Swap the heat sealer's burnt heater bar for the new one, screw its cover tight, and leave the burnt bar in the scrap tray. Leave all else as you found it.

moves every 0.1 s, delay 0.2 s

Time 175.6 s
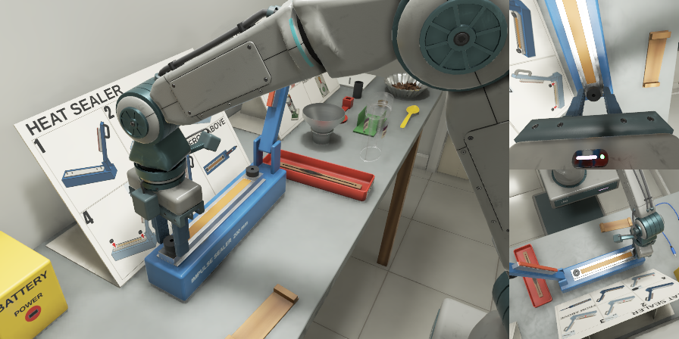C535 R468617366499600500583501445035e541522334

R500501500500441500500e504500514
R500500500500441500500
R500500501500440500500
R500500500500440500500
R500500500500444500500
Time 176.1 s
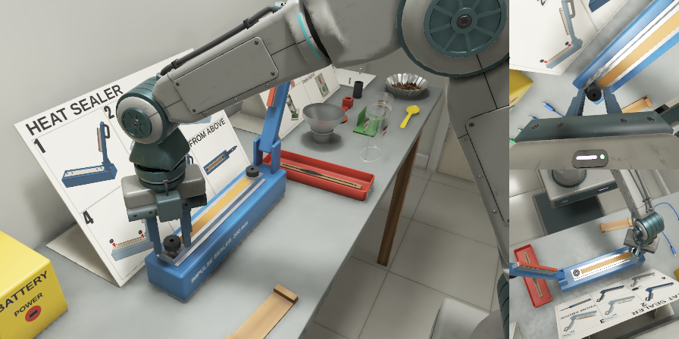C535 R468617366500600499590501544035e544522340

R500500500500464500500
R500500500500489500481
R500500499500520500500
R501500500500544500500
R501500500500557500500
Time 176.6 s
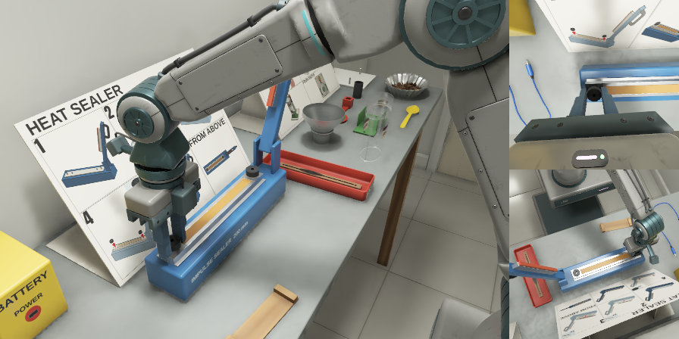C535 R467617366500600500549500587026e545522344

R501501500500560499500
R501501500499561500500
R501501500500560500500
R501500500500560500500
R501500500499560500500
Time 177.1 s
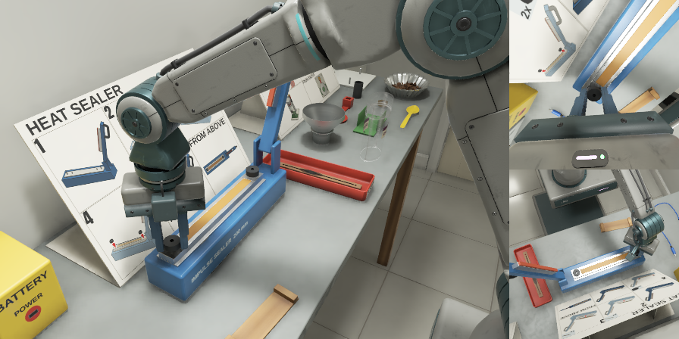C535 R468617366499600500599501517026e543522339

R501500500499560500500
R501501501500560500500
R501501501500560500500
R501501501500556500500
R501501501500537500500
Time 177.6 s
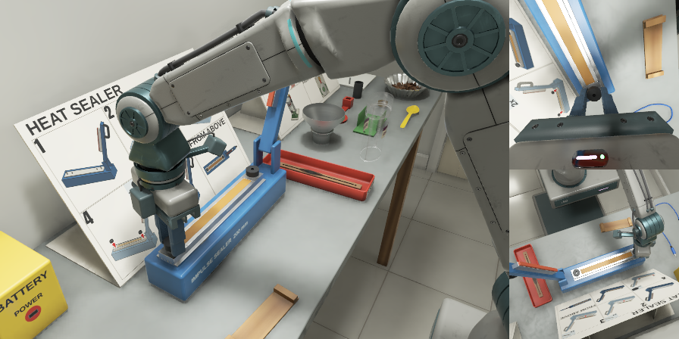C535 R468617367499600500556500417026e541522333

hold
hold
hold
R500500500500500500500
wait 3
R501500500500476500514
R501500500500453500509
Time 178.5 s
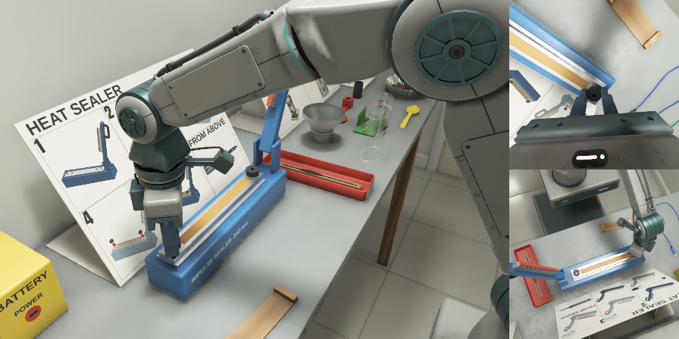C535 R468618367499600500516501401026e540523330

R501499500500441500500
R500499500500441500500
R500500499500440500500
R500500500500440500500
R500500500500440500500
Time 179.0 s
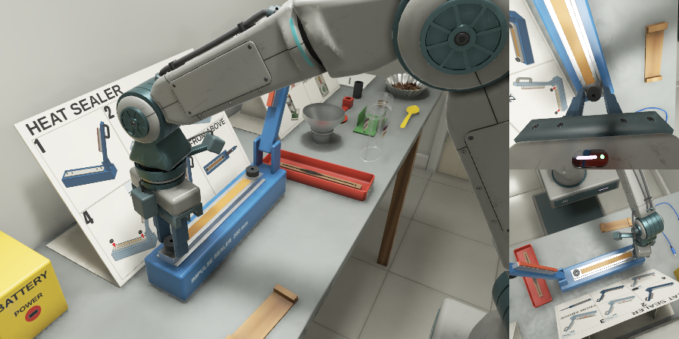C535 R468617366499600500577501436035e542522334

R500500500500440500500
R500501500500440500500
R500501500500441500500
R500500501500441500500
R500499501500444500500
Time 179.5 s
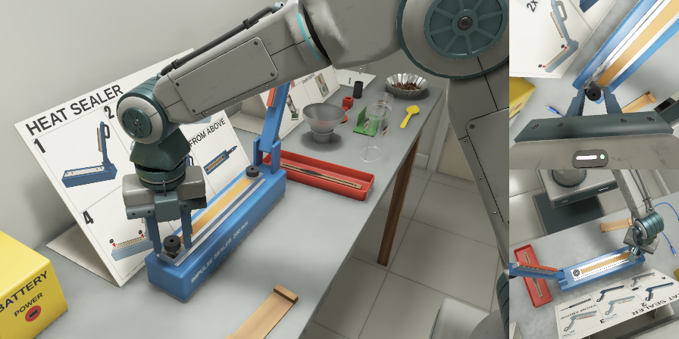C535 R468618366499600499594501535035e544522339

R500499501500463500500
R500500500500489500481
R500501500500521500500
R500501500500545500500
R500500500500557499500
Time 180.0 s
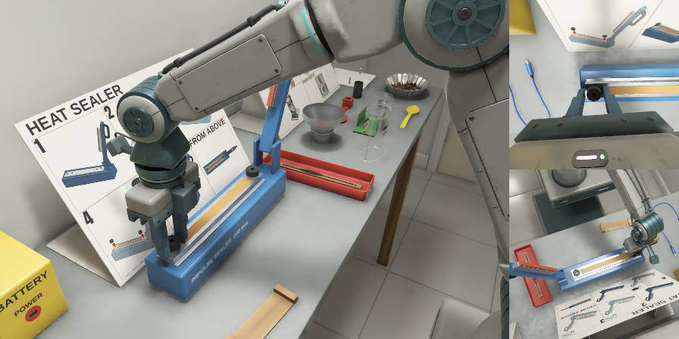C535 R468617366500600499547501588027e545522343

R500500500500560499500
R501500500500560500500
R501500500500560500500
R500500500500560500500
R500500500500560500500
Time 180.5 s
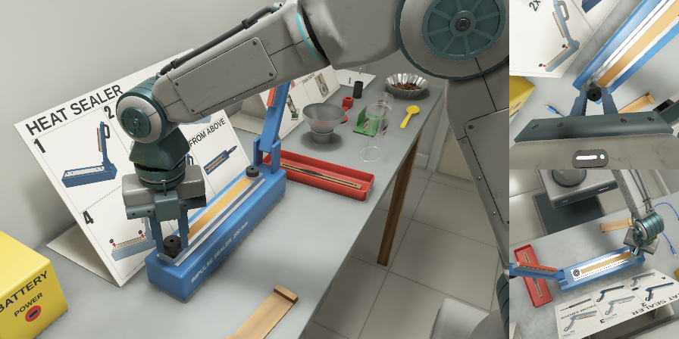C535 R468617366500600499599501517026e543522338

R500501500500560500500
R500501501500559500500
R500501501500559500500
R500501501500556500500
R500501500500537500500
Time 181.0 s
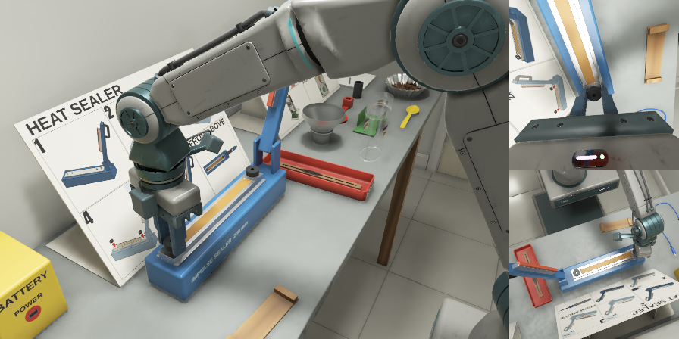C535 R468617367499600500564501424026e541522333

R500500500500512500514
R500500500500480500509
R500500500500455500500
R501500501500442500500
R501500500500440500500
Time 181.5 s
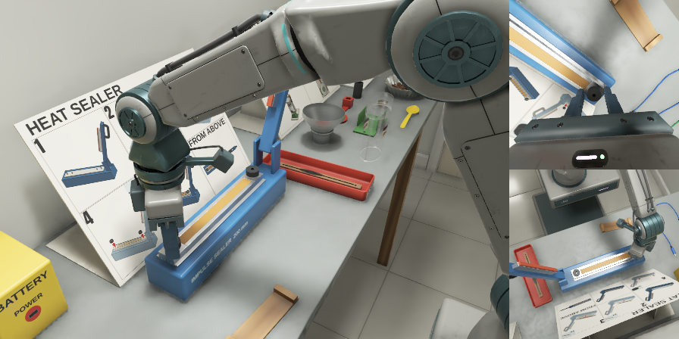C535 R468618366499600500527501404035e540523330

R500500500500440500500
R500500500500440500500
R500500500500441500500
R500500500500441500500
R500500500500440500500
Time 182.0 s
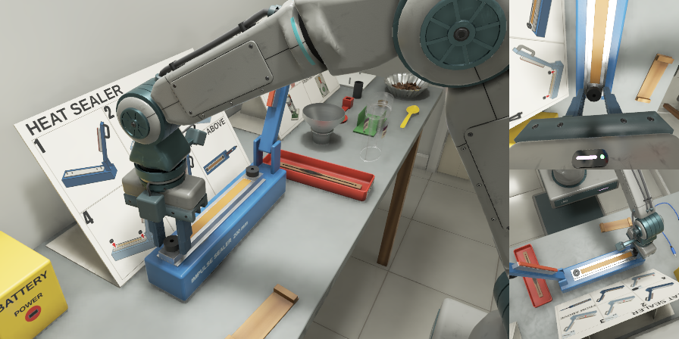C535 R468618367499600500596501473035e542522336

R500500500500440500500
R500500500500440500500
R500500500500444500500
R500500500500464500500
R500500500500489500481
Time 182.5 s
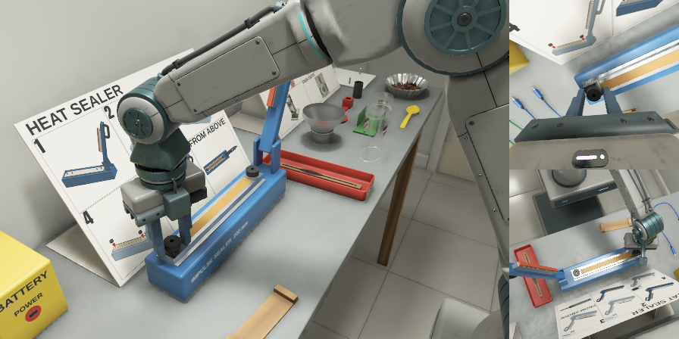C535 R468618366500600499572501570035e544522341

R500500500500520499500
R500500500500544499500
R500500500500558500500
R500500501500560500500
R500500501500560500500
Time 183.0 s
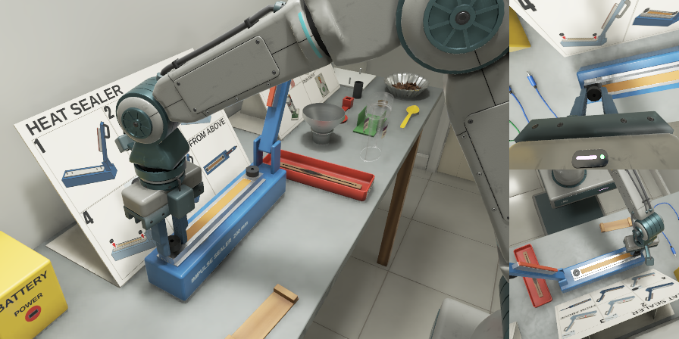C535 R467618366500600499569501572025e544522341

R500500501500560500500
R501500500500560500500
R501500500500560500500
R501500500500560499500
R501500500500560499500
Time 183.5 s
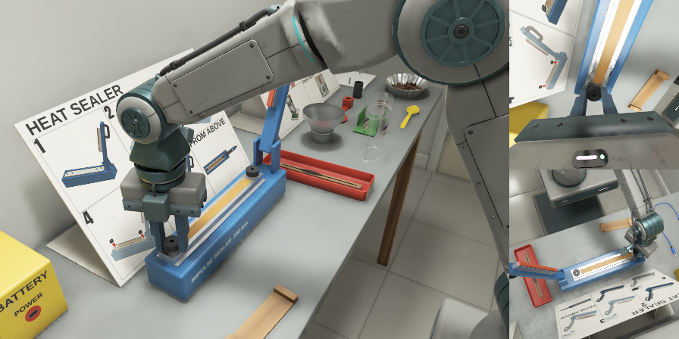C535 R468618366499600499599501486025e542522336

R501500500500560500500
R501500500500556500500
R501500500500536500500
R501500500500515500500
hold
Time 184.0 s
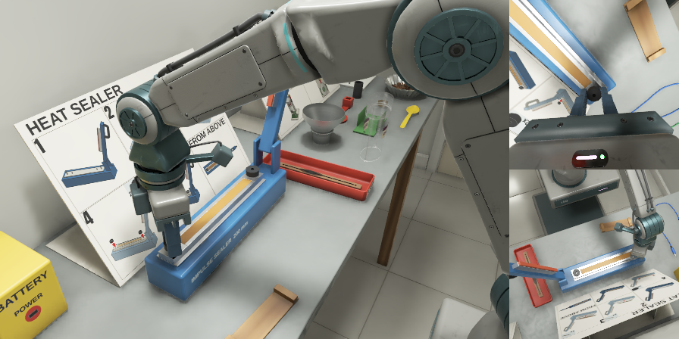C535 R468618367499600500529501404025e540523330

hold
R501500500500476500514
R501500499500453500509
R501500500500440500500
R500500500500440500500
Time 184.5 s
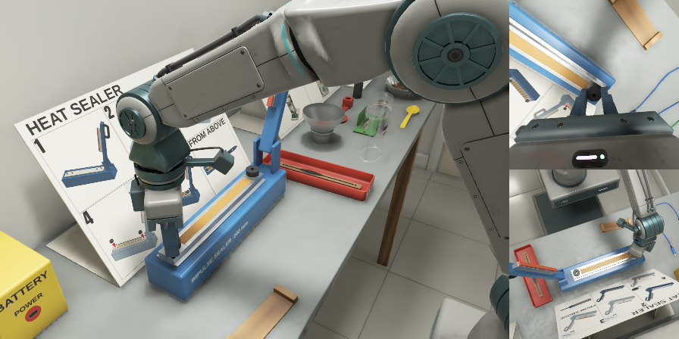C535 R468618367499600500517501402025e540523330

R499500501500440500500
R499499500500440500500
R500499500500440500500
R500500500500440500500
R500500500500440500500
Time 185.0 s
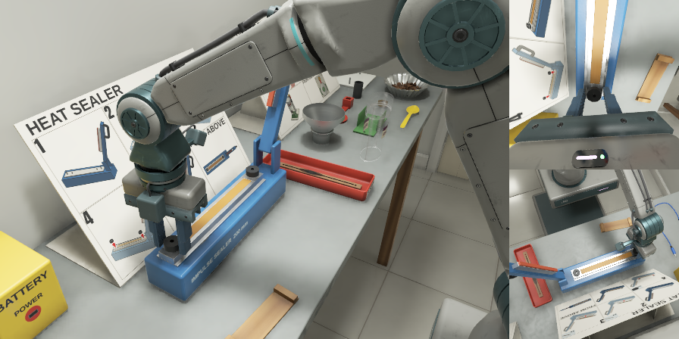C535 R468618367499600499596501473034e542522336

R500500500500440500500
R500500499500441500500
R500500500500445500500
R500500500500463500500e503500510
R500500500500488500482e502500505
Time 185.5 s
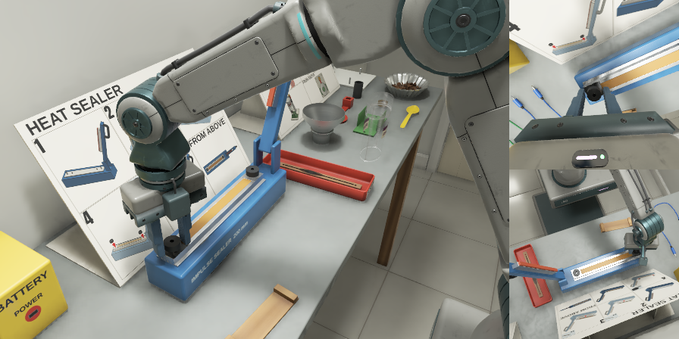C535 R467618366500600499572501570034e544522341

R500500500500521500500e499500498
R500500500500545500500
R500500500500557500500
R500500500500560500500
R500500499500560500500
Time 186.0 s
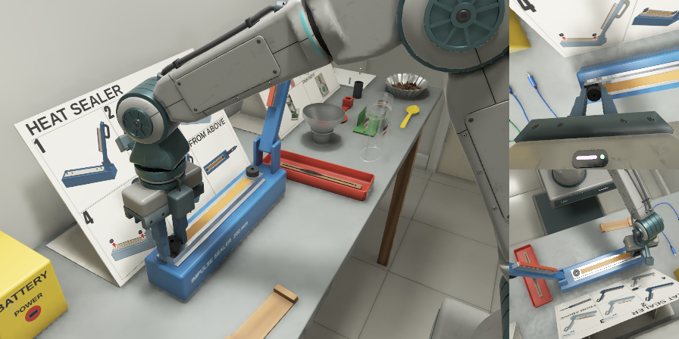C535 R467618366500600499570501572025e544522342

R500500499500560500500
R500500499500560500500
R501500500500560500500
R501500500500560500500
R501501500500560500500
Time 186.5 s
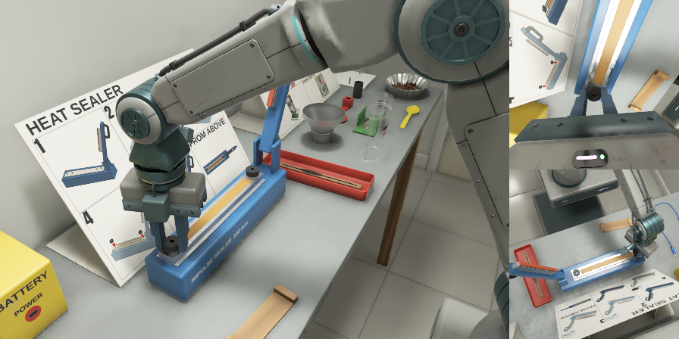C535 R468618367499600500597500476025e542522336

R501501500500560500500
R501501500500556500500
R501501500500536500500
R501501500500511500515
R501501500500479500510
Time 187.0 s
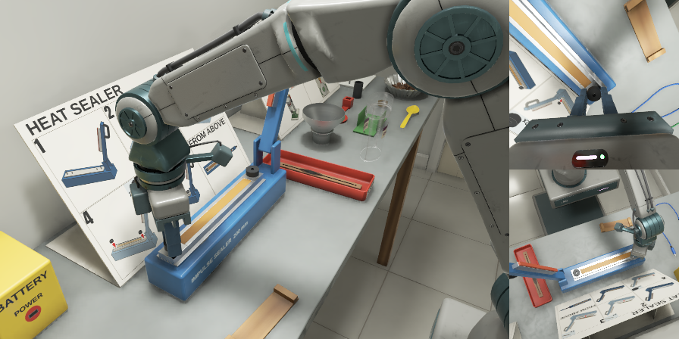C535 R468618367499600500529500404025e540523331

R501500500500455500500
R500499500500443500500
R500499500500441500500
R499499500500440500500
R500500500500440500500
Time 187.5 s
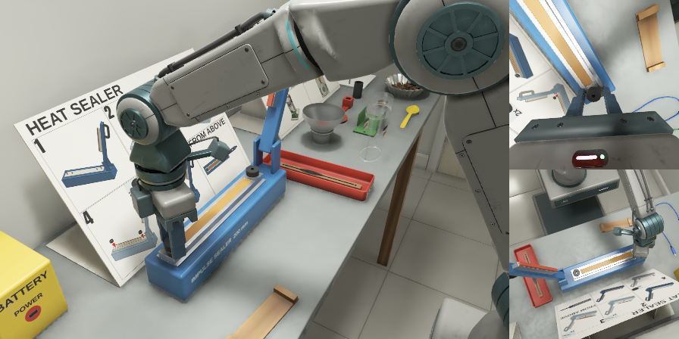C535 R468618366499600500562500422035e541522333

R500500500500440500500
R500500500500440500500
R500500500500440500500
R500500500500441500500
R500500501500441500500
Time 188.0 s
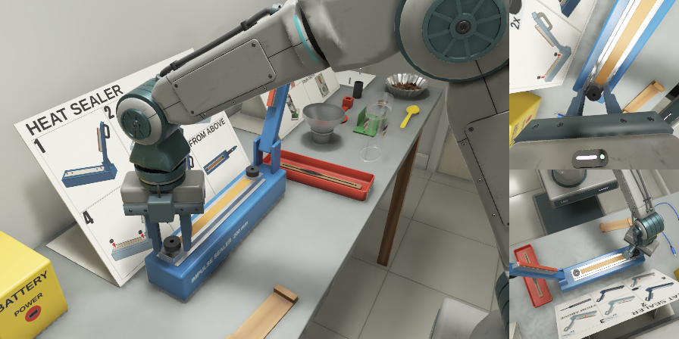C535 R468618366499600500600501504035e543522338

R500500501500444500500
R500501501500463500500
R501500500500489500481
R500500500500521500500
R500500500500545500500
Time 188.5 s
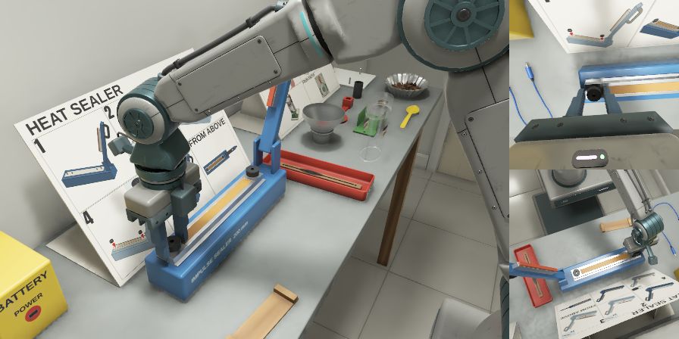C535 R467618366500600499547501588035e544522343

R501500500500557499500
R501500500500560499500
R501500500500560500500
R501500500500560500500
R501500500500560500500
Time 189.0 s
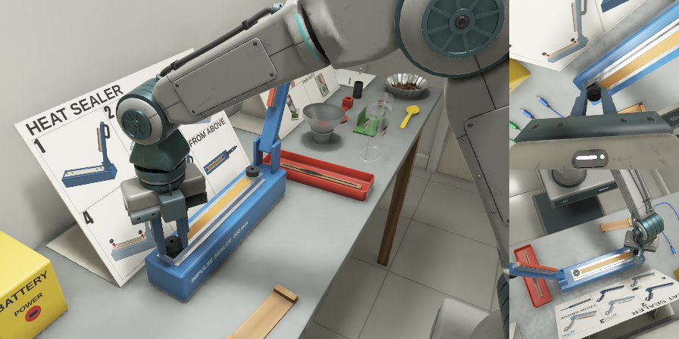C535 R468618366500600499593500537024e543522339

R501500500500560500500
R501500500500559500500
R501499500500559500500
R501499500500560500500
R500499500500556500500
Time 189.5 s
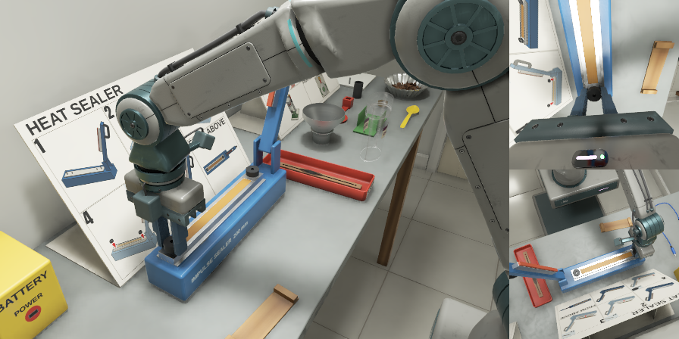C535 R468618367499600500579500439024e541522334

R500499500500537500500
hold
R500499500500503500500
hold
hold
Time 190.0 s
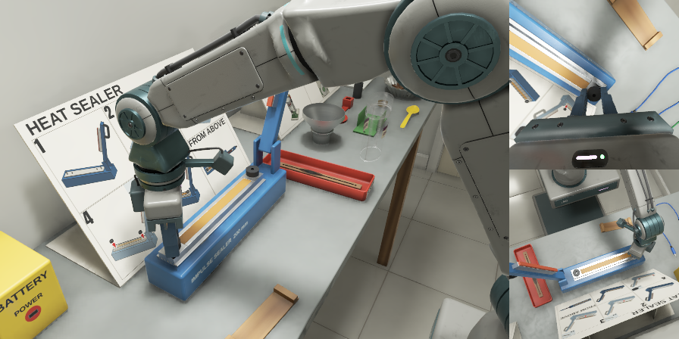C535 R468618367499600500516500401024e539523330

R501499500500476500515
R501499500500453500510
R501500500500441500500
R500501500500441500500
R500500500500440500500
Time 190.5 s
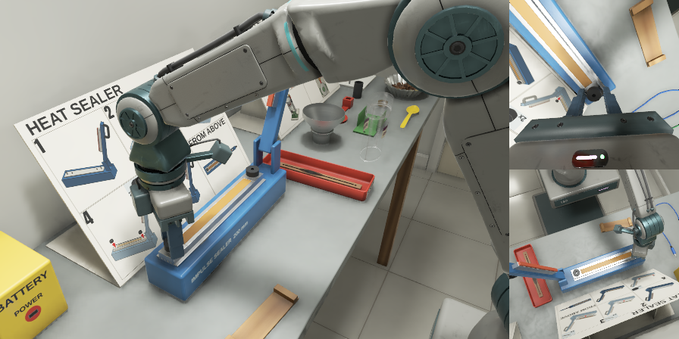C535 R468618367499600500554501416034e540523331

R500500500500440500500
R500500500500440500500
R500500500500441500500
R500500500500441500500
R501500500500440500500
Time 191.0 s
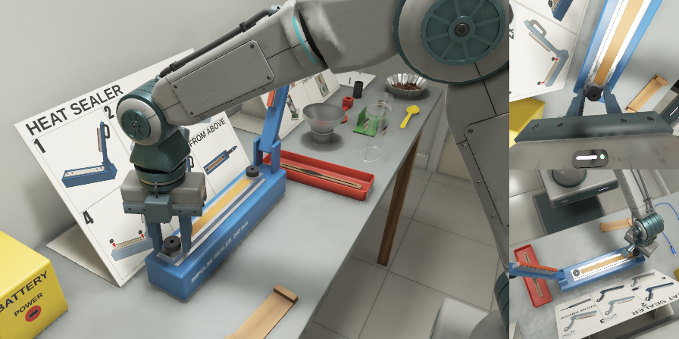C535 R468618366499600500600501504034e542522337

R501500500500440500500
R501500500500444500500
R500500500500464500500
R500500500500489499482
R500500500500520500500
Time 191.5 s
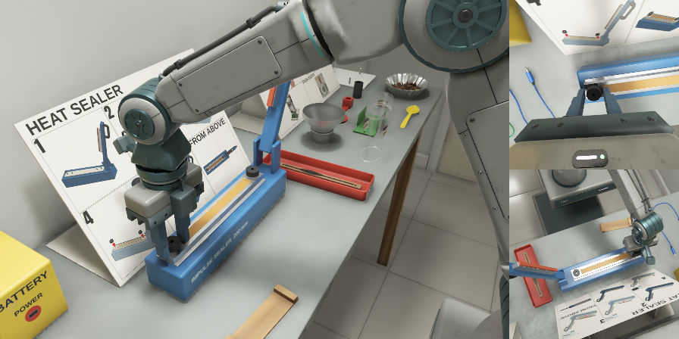C535 R468618366500600499550501586034e544522342

R500500499500544500500
R501500500500557500500
R501500500500560500500
R501500500500560500500
R501500500500560500500
